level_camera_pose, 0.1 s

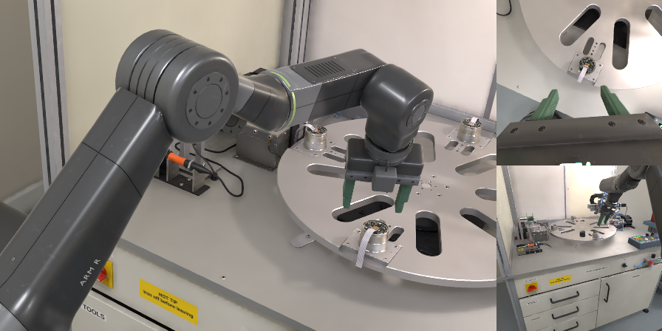R 241 647 1018, 2 95 31, 100 0 -7, 73. Camera 838, 3 50 86, 100 -6 0
R560662504502595531600500493073

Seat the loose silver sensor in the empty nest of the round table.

R559659502502595531600500493073
